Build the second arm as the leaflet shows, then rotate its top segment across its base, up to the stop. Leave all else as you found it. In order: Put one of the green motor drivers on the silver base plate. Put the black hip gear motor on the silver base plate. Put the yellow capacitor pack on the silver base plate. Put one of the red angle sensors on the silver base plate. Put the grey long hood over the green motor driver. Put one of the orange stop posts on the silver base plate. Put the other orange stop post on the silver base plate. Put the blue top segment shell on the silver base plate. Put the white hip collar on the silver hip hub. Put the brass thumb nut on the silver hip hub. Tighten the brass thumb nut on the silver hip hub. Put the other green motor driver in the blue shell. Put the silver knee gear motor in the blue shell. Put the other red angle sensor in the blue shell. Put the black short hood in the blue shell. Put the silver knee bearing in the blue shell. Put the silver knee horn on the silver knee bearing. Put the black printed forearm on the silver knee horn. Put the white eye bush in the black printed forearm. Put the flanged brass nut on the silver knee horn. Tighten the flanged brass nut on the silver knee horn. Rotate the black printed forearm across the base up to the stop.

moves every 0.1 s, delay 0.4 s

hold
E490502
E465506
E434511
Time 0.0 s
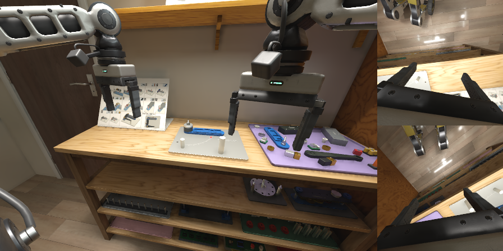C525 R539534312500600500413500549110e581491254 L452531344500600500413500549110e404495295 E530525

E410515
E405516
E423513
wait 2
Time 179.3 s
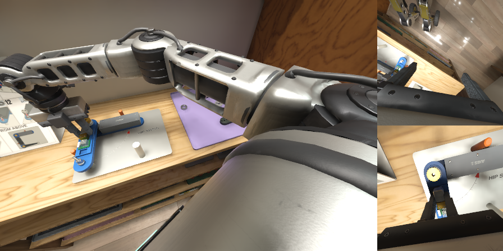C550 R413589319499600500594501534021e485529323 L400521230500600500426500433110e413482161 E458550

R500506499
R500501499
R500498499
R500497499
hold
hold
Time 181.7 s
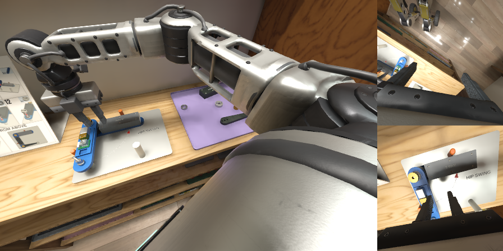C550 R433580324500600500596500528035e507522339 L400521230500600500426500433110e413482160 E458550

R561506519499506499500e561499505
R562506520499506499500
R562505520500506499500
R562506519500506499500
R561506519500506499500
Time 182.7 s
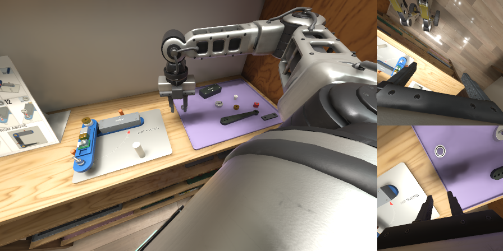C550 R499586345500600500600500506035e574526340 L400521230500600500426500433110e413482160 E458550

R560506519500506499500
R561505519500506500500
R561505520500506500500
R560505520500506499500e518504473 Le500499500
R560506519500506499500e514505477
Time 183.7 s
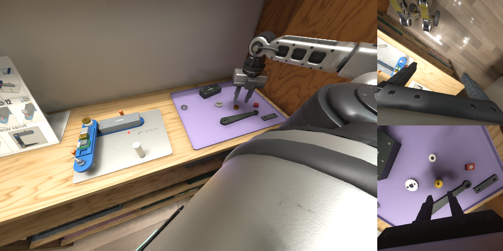C550 R564592366500600499599500484035e607530307 L400522230500600500426500433110e413482160 E458550

R503510502500500500500
hold
hold
hold
hold
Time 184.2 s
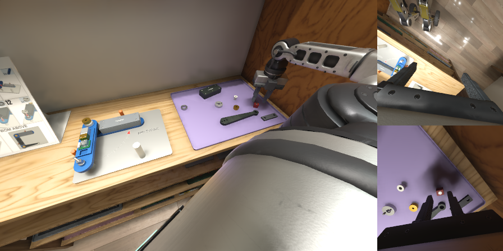C550 R582598372500600500598500479035e608530306 L400522230500600500426500433110e413482160 E458550

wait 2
R500506500500501500500
R499512500500502500500
R499513500
R500510501
R500506501
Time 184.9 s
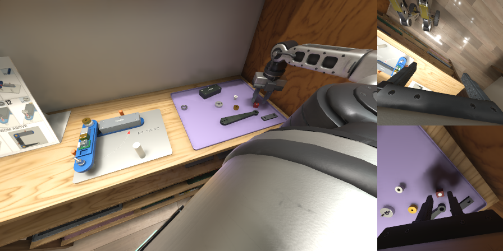C550 R582600372500600500598500478035e608530306 L400522230500600500426500433110e413482160 E458550

R500502500
hold
R500500500500500500465
hold
hold
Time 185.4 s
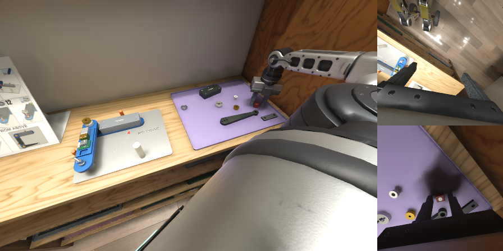C550 R582604372500600500597500477035e607530307 L400522230500600500426500433110e413482160 E458550

hold
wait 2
R496489498
R489479495500499500500
R473478488500497500500e502501496
R456483481500495500500e499501502
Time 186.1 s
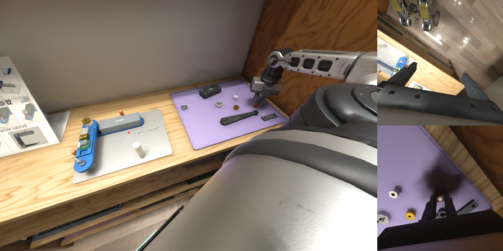C550 R582604372500600500597500477019e607530307 L400522230500600500426500433110e413482160 E458550

R446487477500495500500e496501507
R443492475499495500500e493500513
R442494475499494500500e489498520
R441494475500494500500e485498524
R441494475500494501500
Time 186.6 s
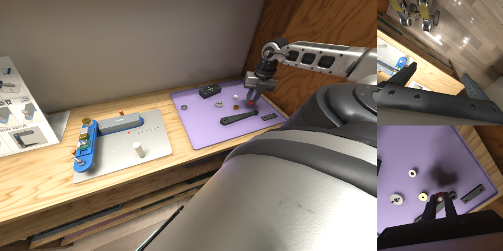C550 R568595366500600500598500482019e607530306 L400522230500600500426500433110e413482160 E458550

R442494475499494501500
R442494475499494500500
R442494475500494500500
R442494475500494501500
R442494475499494501500e452493534 Le500500500
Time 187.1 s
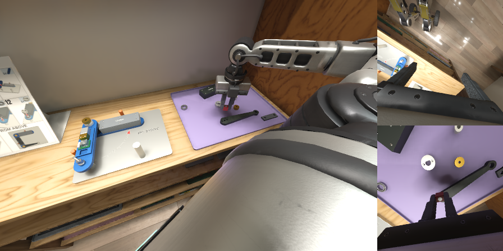C550 R533591351500600500600500494019e598529321 L400522230500600500426500433110e413482160 E458550

R442494475499494500500
R442493475500494500500
R442494474500494501500
R442494475500494501500
R442494475500494501500e435492509
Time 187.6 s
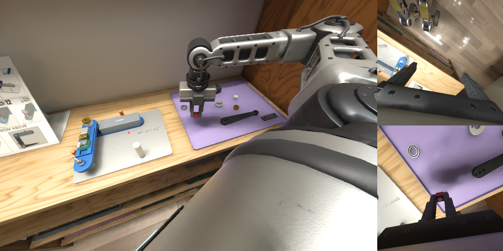C550 R502588338501600500600499505019e573526340 L400522230500600500426500433110e413482160 E458550

R442494475500494501500e435493503
R442493476500494501500e436497497
R442494475500494501500e439497492
R443495475500494500500
R442494475500494500500
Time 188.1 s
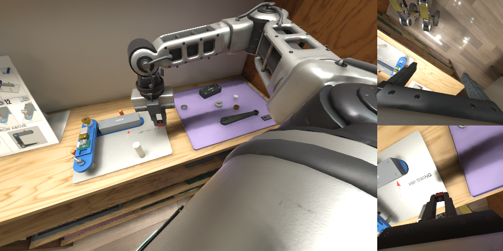C550 R471584324501600500599499516019e539523347 L400521230500600500426500433110e414482160 E458550

R442494475500494501500
R442495476500494501500
R445501478500495501500
R452508480500495501500
R470515488
